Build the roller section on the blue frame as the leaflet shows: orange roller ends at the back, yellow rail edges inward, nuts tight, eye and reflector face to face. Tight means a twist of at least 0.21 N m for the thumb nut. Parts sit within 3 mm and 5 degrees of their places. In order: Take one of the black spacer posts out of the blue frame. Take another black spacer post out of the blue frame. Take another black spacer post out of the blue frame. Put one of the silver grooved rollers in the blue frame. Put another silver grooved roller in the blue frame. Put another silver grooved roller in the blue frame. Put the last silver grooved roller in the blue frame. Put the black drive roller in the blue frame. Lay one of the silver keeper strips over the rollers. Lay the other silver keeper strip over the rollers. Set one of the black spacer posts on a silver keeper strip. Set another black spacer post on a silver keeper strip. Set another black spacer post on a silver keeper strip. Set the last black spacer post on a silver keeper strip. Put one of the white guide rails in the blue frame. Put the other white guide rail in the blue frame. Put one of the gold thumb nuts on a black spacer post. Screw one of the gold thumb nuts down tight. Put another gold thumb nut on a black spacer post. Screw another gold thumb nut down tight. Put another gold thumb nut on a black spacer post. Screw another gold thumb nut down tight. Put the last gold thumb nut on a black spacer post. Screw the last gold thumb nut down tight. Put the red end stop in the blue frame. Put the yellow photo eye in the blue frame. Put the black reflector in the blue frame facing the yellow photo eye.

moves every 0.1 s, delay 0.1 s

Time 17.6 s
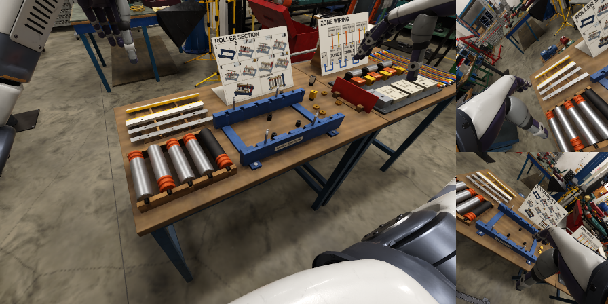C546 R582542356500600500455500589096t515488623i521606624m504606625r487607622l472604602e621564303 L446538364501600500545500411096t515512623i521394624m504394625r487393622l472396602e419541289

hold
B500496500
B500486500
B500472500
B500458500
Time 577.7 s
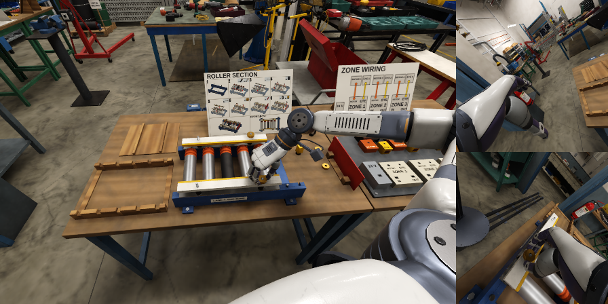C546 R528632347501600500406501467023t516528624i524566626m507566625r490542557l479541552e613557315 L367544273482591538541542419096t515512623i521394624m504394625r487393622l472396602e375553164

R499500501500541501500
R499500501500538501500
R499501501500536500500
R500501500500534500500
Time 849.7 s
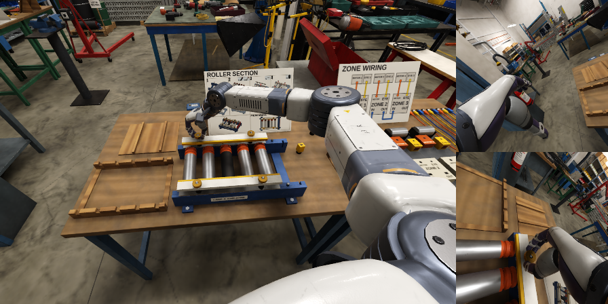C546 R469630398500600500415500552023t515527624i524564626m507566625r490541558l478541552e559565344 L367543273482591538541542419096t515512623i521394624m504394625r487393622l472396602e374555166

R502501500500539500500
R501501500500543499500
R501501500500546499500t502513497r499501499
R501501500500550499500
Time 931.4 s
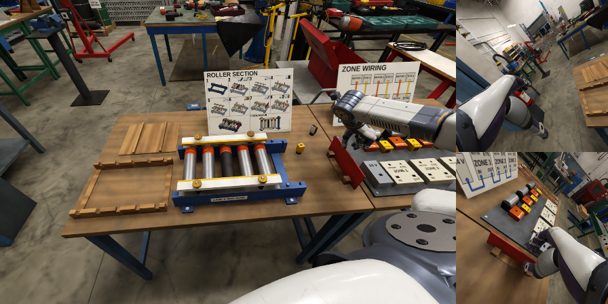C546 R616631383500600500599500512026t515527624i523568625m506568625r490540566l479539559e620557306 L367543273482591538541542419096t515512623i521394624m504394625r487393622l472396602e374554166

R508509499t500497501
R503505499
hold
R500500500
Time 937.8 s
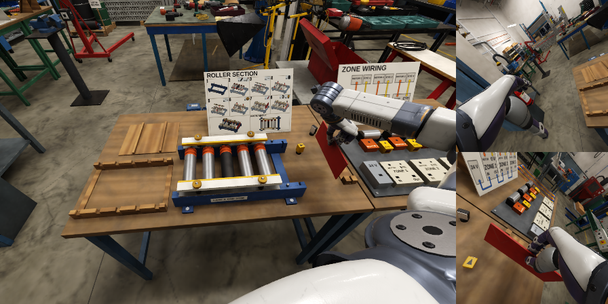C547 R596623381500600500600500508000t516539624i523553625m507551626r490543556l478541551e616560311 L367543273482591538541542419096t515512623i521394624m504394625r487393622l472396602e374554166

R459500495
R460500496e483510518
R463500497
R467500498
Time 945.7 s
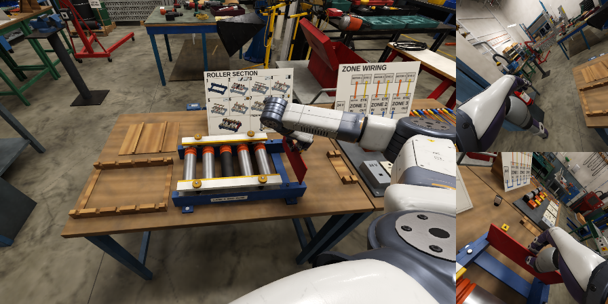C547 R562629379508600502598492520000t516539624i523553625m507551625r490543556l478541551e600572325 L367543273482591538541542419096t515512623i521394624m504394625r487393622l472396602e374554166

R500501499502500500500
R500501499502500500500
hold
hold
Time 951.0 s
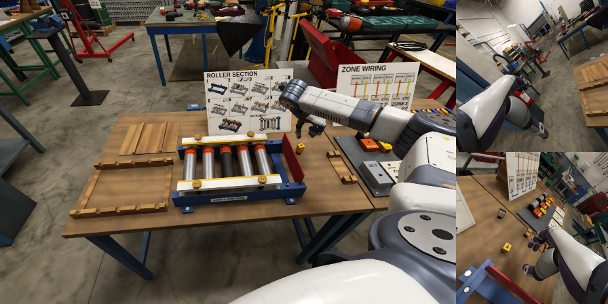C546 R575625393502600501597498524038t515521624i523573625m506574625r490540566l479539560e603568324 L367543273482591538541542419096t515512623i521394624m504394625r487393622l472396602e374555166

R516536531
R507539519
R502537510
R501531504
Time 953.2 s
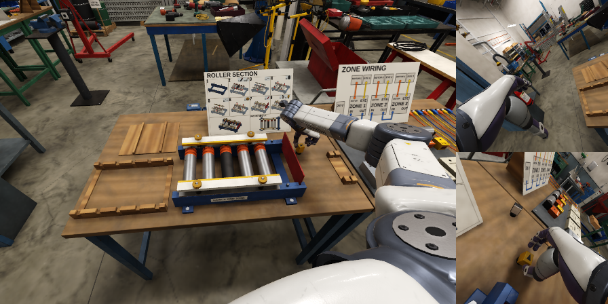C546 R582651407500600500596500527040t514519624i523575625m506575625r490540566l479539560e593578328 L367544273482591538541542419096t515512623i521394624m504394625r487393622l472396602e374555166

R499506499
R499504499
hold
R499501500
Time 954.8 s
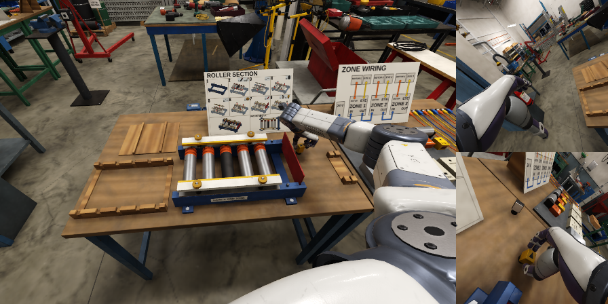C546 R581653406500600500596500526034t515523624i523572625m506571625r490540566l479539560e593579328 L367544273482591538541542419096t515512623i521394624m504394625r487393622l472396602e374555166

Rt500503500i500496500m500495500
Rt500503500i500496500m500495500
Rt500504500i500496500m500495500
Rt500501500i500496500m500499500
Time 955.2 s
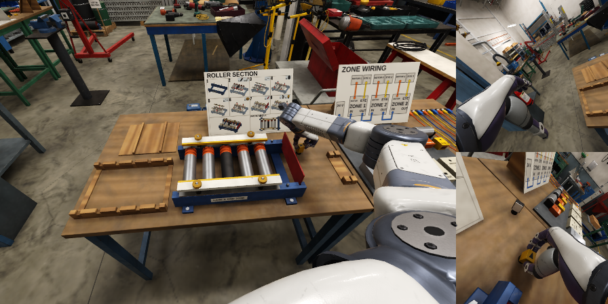C546 R581653406500600500596500526025t515526624i523567625m506566625r490540566l479539560e593579328 L367544273482591538541542419096t515512623i521394624m504394625r487393622l472396602e374555166

Rt500499500i500496500
Rt500503499i500499500m500497499
R500500500t501510498i500498499m500495498r500500498l500501498
Rt501516496i499496498m500493497r500500497l500500497
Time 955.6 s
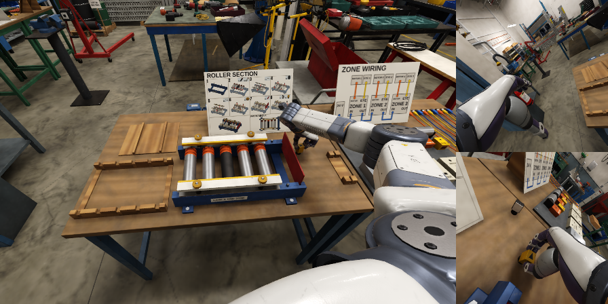C546 R581653406500600500596500526024t515525624i524564625m506565626r490540566l479539560e593579328 L367544273482591538541542419096t515512623i521394624m504394625r487393622l472396602e374555166

Rt501516496i499495498m500493497l501500497
Ri499494498r500500497l501500497
R500497500r500500497
R499494500l500500498
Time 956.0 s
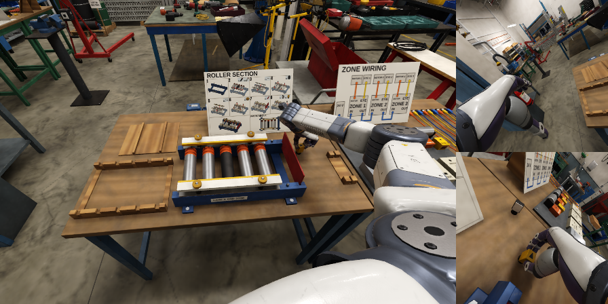C546 R581653406500600500596500527021t516528624i523565625m507564625r490540563l479539557e593579328 L367544273482591538541542419096t515512623i521394624m504394625r487393622l472396602e374555166

R499487500r500500497l500500498
R499480499
R499471498500499500500r500501497l500501498
R498464498500497500500e513482498
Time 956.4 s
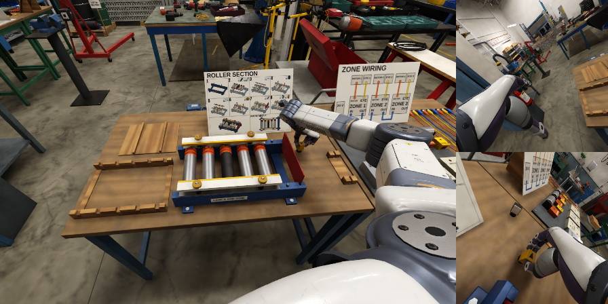C547 R581648406500600500596500527021t516528624i523565625m507564625r490540559l479539554e594577328 L367544273482591538541542419096t515512623i521394624m504394625r487393622l472396602e374555166

R498457498500495500500
R497451496499493500500m499492497r500501498l500501498
R494449491499489501500
R491453485500485501500
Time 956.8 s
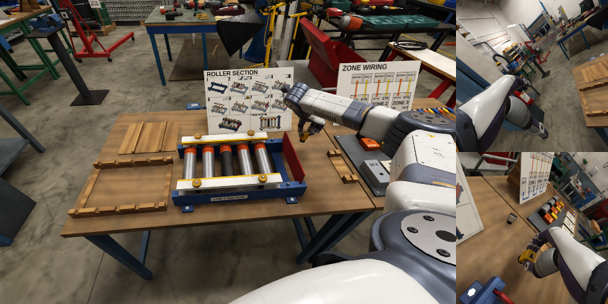C547 R580630405500600500595500532021t516528624i523565625m506564625r490541557l479540552e600569326 L367542273482591538541542419096t515512623i521394624m504394625r487393622l472396602e374554166

R489467477500483500500r499502499l500501499
R487481472500481500500
R486493470499480500500
R486498471499480500500
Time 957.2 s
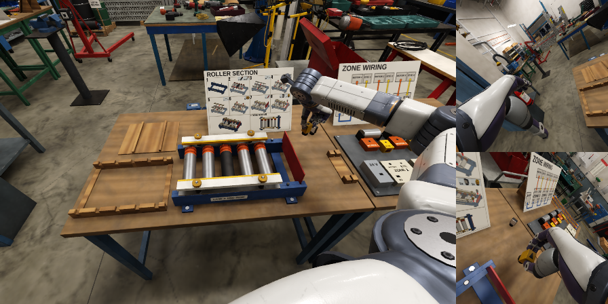C546 R576616397500600501585500553021t516528624i523565625m506564625r490543556l478542551e608562320 L367542273482591538541542419096t515512623i521394624m504394625r487393622l472396602e374554167

R485500471500480500500
R484500471500480500500
R485500470500480501500
R486500470499480501500
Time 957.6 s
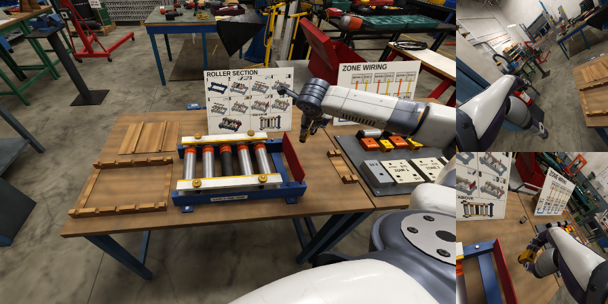C547 R571616387500600501570499572021t516528624i523565625m506564625r490543556l478542550e616558311 L367542273482591538541542419096t515512623i521394624m504394625r487393622l472396602e374554166

R486499469499480501500
R485499469500480500500
R485499469500480500500
R484499471500480500500
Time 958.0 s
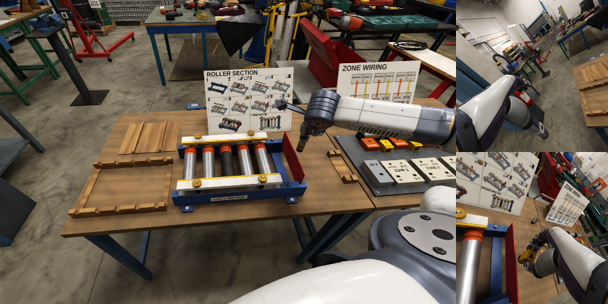C546 R564616373500600500544500590021t516528624i523565625m506564625r490543556l478542550e621554303 L367542273482591538541542419096t515512623i521394624m504394625r487393622l472396602e374554166

R484499471500480500500
R484499471500480500500
R485502471499480501500
R486508470499481501500
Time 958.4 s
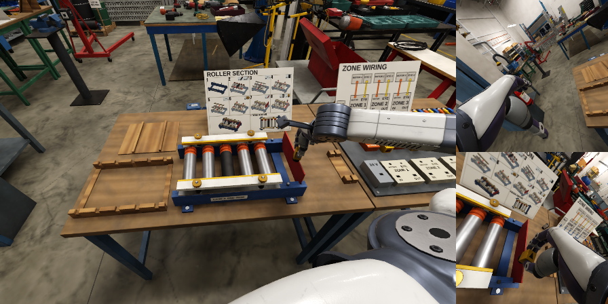C546 R559615363500600501521499598021t516528624i523565625m506564625r490543556l478542550e625549296 L367542273482591538541542419096t515512623i521394624m504394625r487393622l472396602e374554166

R489517474499484501500
R492525479499487501500
R496527488499492501500
R499525494
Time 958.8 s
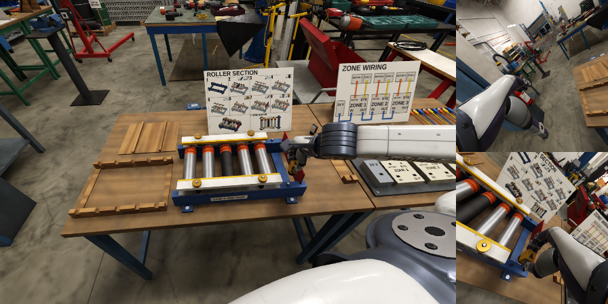C546 R553620352500600500497500600021t516528624i523565625m506564625r490543556l478542550e626546292 L367542273482591538541542419096t515512623i521394624m504394625r487393622l472396602e374554167

R500517498
R500510499
Rt500514496
hold
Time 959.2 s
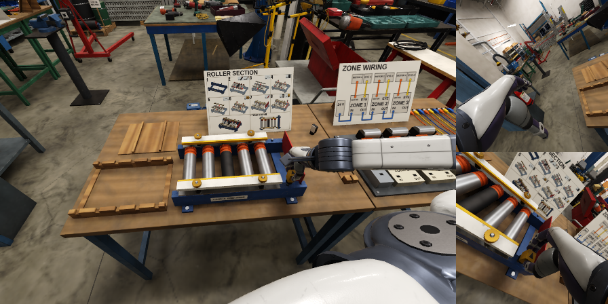C547 R553629349499600499492501600021t516528624i523565625m506564625r490543556l478542550e626547293 L367542273482591538541542419096t515512623i521394624m504394625r487393622l472396602e374554166

hold
R500500501
hold
hold
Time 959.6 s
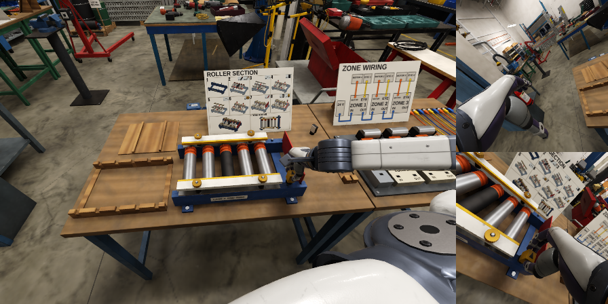C546 R553629349499600499492501600021t515528624i523565625m506564625r490543556l478542550e626547294 L367542273482591538541542419096t515512623i521394624m504394625r487393622l472396602e374554166

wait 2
R499500499500499500500
R499501499501498500500
R499502499501498499500
R499502499501498499500
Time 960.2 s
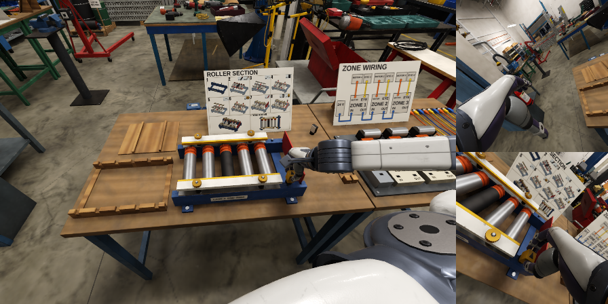C546 R552629349499600500490500600021t515528624i523565625m506564625r490543556l478542550e626547294 L367542273482591538541542419096t515512623i521394624m504394625r487393622l472396602e374554166

R499502499
R499502499500499500500
R500502499500499500500
R500501500
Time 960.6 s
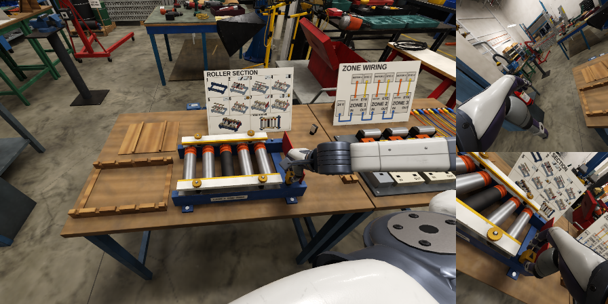C546 R552630349500600500489500599021t515528624i523565625m506564625r490543556l478542550e626548294 L367542273482591538541542419096t515512623i521394624m504394625r487393622l472396602e374554166

hold
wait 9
R500501499
R500502499
R500503499
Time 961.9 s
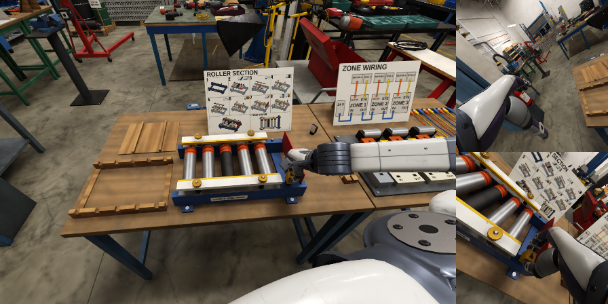C546 R552630349500600500488500599021t515528624i523565625m506564625r490543556l478542550e626548294 L367542273482591538541542419096t515512623i521394624m504394625r487393622l472396602e374554166

R500503500
R500503500
R500502499
R500502499
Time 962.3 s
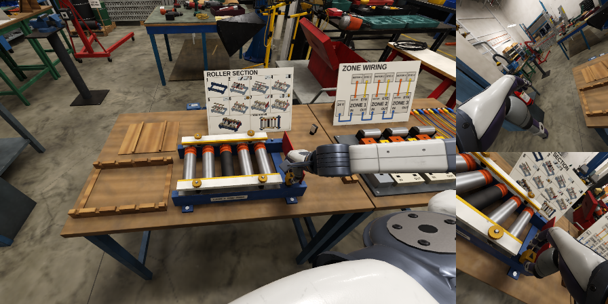C546 R552631349500600500488500599021t515528624i523565625m506564625r490543556l478542550e625548295 L367542273482591538541542419096t515512623i521394624m504394625r487393622l472396602e374554166

R500501500
hold
hold
hold
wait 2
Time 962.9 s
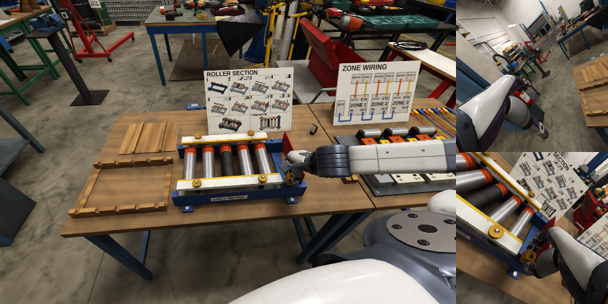C546 R552632348500600500488500599021t515528624i523565625m506564625r490543556l478542550e625548295 L367542273482591538541542419096t515512623i521394624m504394625r487393622l472396602e374554166

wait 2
R500501500
R500502500t500520494i499492498m500490496
R500502500t500522493i499491498m500489496
R500502500
R500503500t501522493
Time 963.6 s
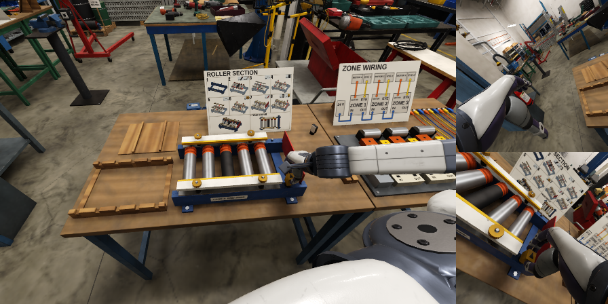C546 R552632349500600500488500599020t514529624i523564625m506564625r490543556l478542550e625548295 L367542273482591538541542419096t515512623i521394624m504394625r487393622l472396602e374554166

R500504500t502522493i499491497m499488495
R500503500
R500503500
R500504499
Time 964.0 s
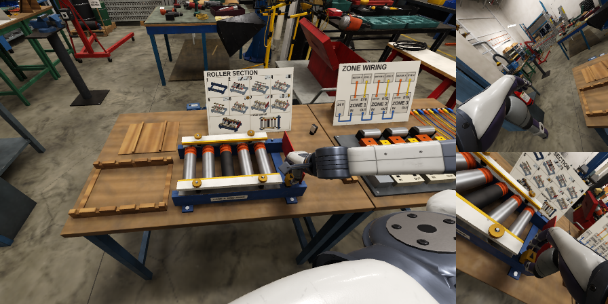C546 R552633349500600501488499599020t514529624i523564625m506564625r490543556l478542550e625549296 L367542273482591538541542419096t515512623i521394624m504394625r487393622l472396602e374554167

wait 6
Rt504522493
hold
R500503500499501500500
R500502500499502500500
R500502500500503500500
R500501500500503500500
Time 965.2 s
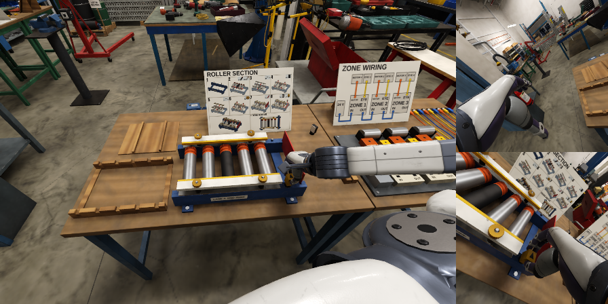C546 R552633349500600500490500599020t514529624i524564625m506564625r490543556l478542550e625549296 L367542273482591538541542419096t515512623i521394624m504394625r487393622l472396602e374554167

hold
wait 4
Rt505522492
hold
hold
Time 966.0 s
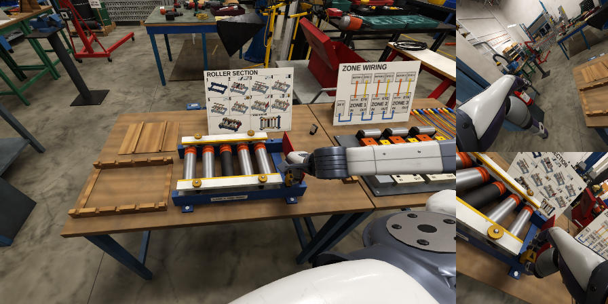C546 R552633349500600500492500600020t514529624i524564625m506564625r490543556l478542550e625549296 L367542273482591538541542419096t515512623i521394624m504394625r487393622l472396602e374554167

Rt503514496i499494498m500493497
Rt499502500i500499500m500499500
R499500500t498498500i500501500m500502500
Rt498499500
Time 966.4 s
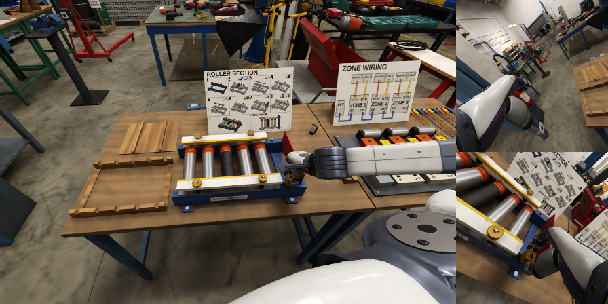C546 R552633349500600500492500600022t515527624i524565625m506565625r490543556l478542550e625549296 L367542273482591538541542419096t515512623i521394624m504394625r487393622l472396602e374554167

Rt499498500i500502500m500503500
Rt500495500i500506500m500506500r500499501l500500501
Rt501492500i500508500m500508500r500498504l500498504
Rt501495500i500505500m500506500r500499504l501497504
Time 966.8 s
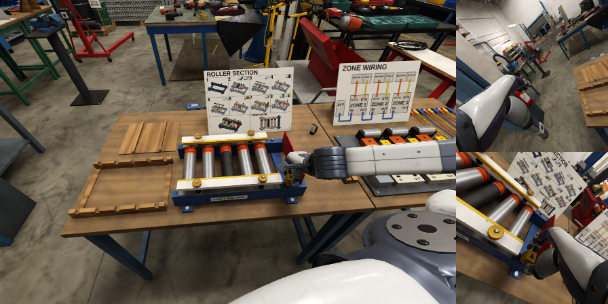C546 R552633349500600500492500600028t514525624i524568625m506568625r490543556l478542551e625549296 L367542273482591538541542419096t515512623i521394624m504394625r487393622l472396602e374554166

Rr500499507l500499504
Rr500499505l501500502
Ri500501500r500500504l500500502
Rr500500502
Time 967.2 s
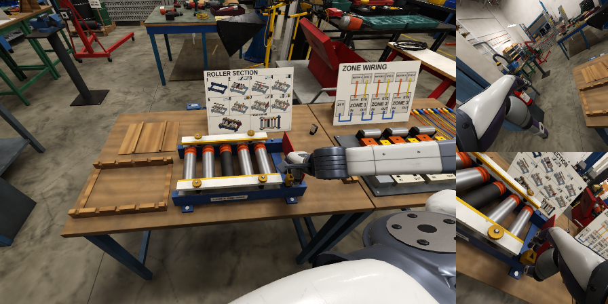C546 R552633349500600500492500600038t515520624i524573625m506574625r490541563l478540556e625549296 L367542273482591538541542419096t515512623i521394624m504394625r487393622l472396602e374554166

Rr500500502l500500502
hold
Rl501500502
Rr500500501
hold
Rl500500501
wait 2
R500497500
R500493500
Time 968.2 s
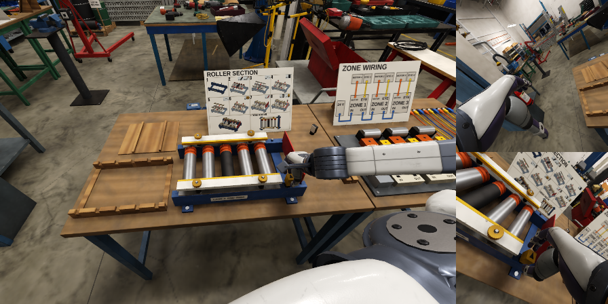C546 R552633349500600500492500600039t515520624i524574625m506574625r490541566l478539559e625549296 L367542273482591538541542419096t515512623i521394624m504394625r487393622l472396602e374554166

R500486500
R500480500i500501500
R500474506t501506499i500498500m500497499r500500499
R499471512t500502500m500498500r500499500
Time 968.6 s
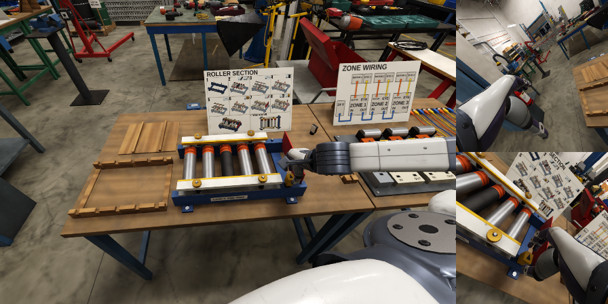C547 R552628349500600500492500600039t515520624i524574625m506574625r490541566l478539559e626547294 L367542273482591538541542419096t515512623i521394624m504394625r487393622l472396602e374554166

R499472514t501506499m500497499r500500499
R500476513t500499501m500499501r500500501
R500483510t500504500i500499500m500498500r500500499
R501488507t500497500i500501500m500501500r500500501
